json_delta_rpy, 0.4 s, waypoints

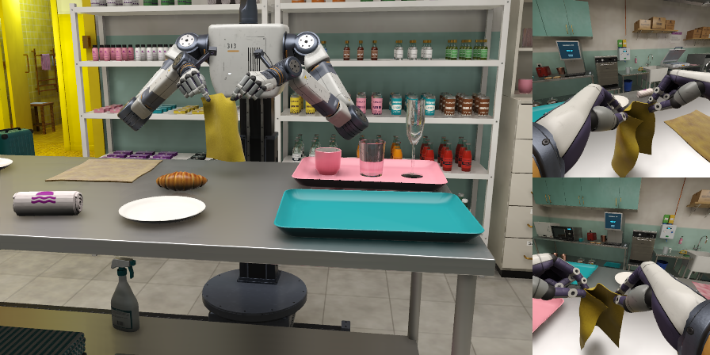R 559 -27 1132, 38 58 -72, 91 -11 39, 0, tips 14 39 125, 17 51 125, 7 45 63, -10 43 56, -22 41 51. L 543 54 1129, 33 -66 -68, -91 -1 -42, 0, tips 17 -50 123, 15 -63 124, 7 -45 62, -10 -43 56, -22 -41 51. Base. Camera 2134 417 1288, -96 -16 -24, -17 99 -1

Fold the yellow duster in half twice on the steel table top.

{"right": {"position": {"x": -8.6, "y": -16.6, "z": 17.9}, "rotation": {"roll": -8.9, "pitch": -3.5, "yaw": 2.6}, "grip": 0.01, "thumb": {"thumb_x": 5.7, "thumb_y": 39.1, "thumb_z": -20.7}, "index": {"index_x": 7.6, "index_y": -36.1, "index_z": -22.0}, "middle": {"middle_x": 0.0, "middle_y": 0.0, "middle_z": -0.1}, "ring": {"ring_x": -0.1, "ring_y": 0.3, "ring_z": -0.3}, "little": {"little_x": 0.7, "little_y": -0.9, "little_z": 0.8}}, "left": {"position": {"x": -3.5, "y": -8.3, "z": -0.2}, "rotation": {"roll": -0.4, "pitch": -0.2, "yaw": -11.7}, "thumb": {"thumb_x": 2.6, "thumb_y": -30.1, "thumb_z": -18.0}, "index": {"index_x": 5.5, "index_y": 29.5, "index_z": -13.9}, "middle": {"middle_x": 0.0, "middle_y": 0.3, "middle_z": 0.7}, "ring": {"ring_x": -0.9, "ring_y": 0.4, "ring_z": 0.2}, "little": {"little_x": 0.7, "little_y": 0.8, "little_z": 0.7}}, "base": {"forward": 0.0, "left": -0.2, "turn_left": 0.0}}
